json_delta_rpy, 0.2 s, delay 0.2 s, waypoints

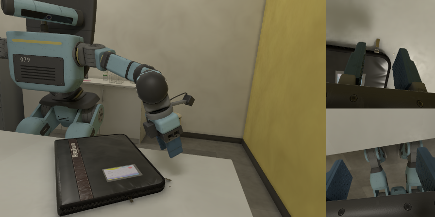R 589 31 287, 0 0 -100, 0 -100 0, 94. L 649 774 105, -21 31 -93, 82 57 0, 41. Camera 1188 813 337, -97 -12 -23, -14 99 7

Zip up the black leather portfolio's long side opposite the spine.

{"right": {"position": {"x": 0.2, "y": 0.1, "z": -0.1}}, "left": {"position": {"x": -7.3, "y": 9.7, "z": -58.3}, "rotation": {"roll": -12.6, "pitch": -8.7, "yaw": 0.9}, "grip": 0.27}}
